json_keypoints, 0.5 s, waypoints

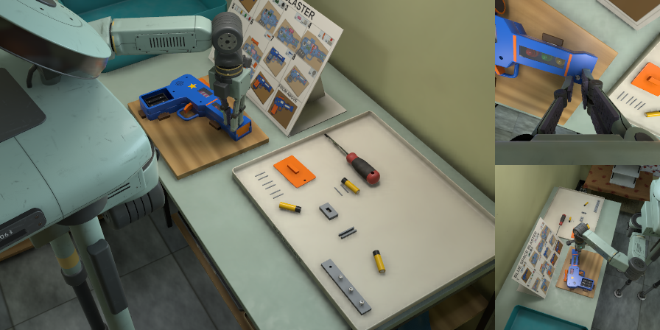R 588 152 76, 0 0 -100, 36 -93 0, 14. Base. Camera -41 -734 1004, 43 56 -71, 78 -62 -3
{"arm": {"points": [588.0, 151.8, 196.2, 582.0, 167.9, 76.2, 594.0, 136.2, 76.2]}, "base": [0.0, 0.0, 0.000]}

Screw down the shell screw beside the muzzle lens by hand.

{"arm": {"points": [594.7, 147.4, 196.6, 577.6, 148.5, 76.6, 611.5, 146.6, 76.6]}}
